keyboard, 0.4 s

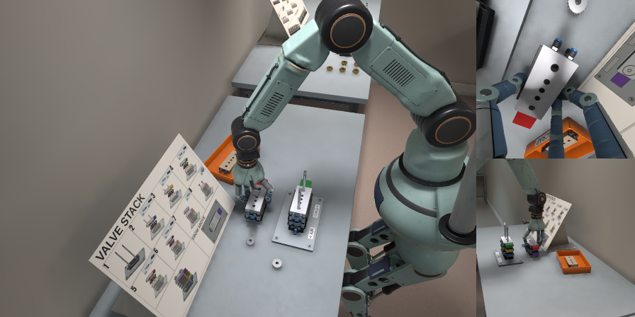R -15 833 712, 0 100 0, -95 0 30, 33, tips 0 -58 146, 5 5 144, -5 6 145. Base. Camera 887, -4 68 73, 100 6 0

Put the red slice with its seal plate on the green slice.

> d12 r57 s4 l1 x2 index 1 -1 1 middle 0 -1 1
